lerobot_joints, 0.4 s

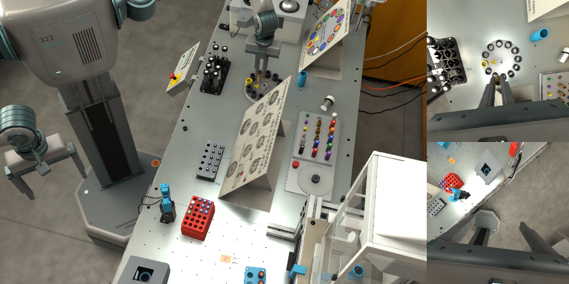R joints 109 41 -96 121 -74 88 -101, 493 -171 1304, 0 0 -100, 0 -100 0, 128. L joints 66 116 -106 120 -101 52 -35, 187 645 1042, 0 1 -100, 67 74 1, 15. Torso joints 940. Base. Camera 1128 -26 2254, -50 24 -83, 44 90 0
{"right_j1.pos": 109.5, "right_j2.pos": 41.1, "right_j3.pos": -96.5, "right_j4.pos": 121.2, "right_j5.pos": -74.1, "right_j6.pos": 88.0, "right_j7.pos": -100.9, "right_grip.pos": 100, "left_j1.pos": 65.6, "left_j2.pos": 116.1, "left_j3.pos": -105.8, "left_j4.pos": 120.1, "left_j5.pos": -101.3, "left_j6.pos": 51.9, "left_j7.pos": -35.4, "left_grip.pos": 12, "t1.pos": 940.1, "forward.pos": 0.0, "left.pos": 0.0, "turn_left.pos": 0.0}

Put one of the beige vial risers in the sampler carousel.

{"right_j1.pos": 109.5, "right_j2.pos": 41.0, "right_j3.pos": -96.5, "right_j4.pos": 121.2, "right_j5.pos": -74.1, "right_j6.pos": 88.0, "right_j7.pos": -100.9, "right_grip.pos": 100, "left_j1.pos": 65.5, "left_j2.pos": 114.8, "left_j3.pos": -115.8, "left_j4.pos": 121.6, "left_j5.pos": -109.9, "left_j6.pos": 44.1, "left_j7.pos": -29.1, "left_grip.pos": 0, "t1.pos": 939.7, "forward.pos": 0.0, "left.pos": -0.1, "turn_left.pos": 0.0}
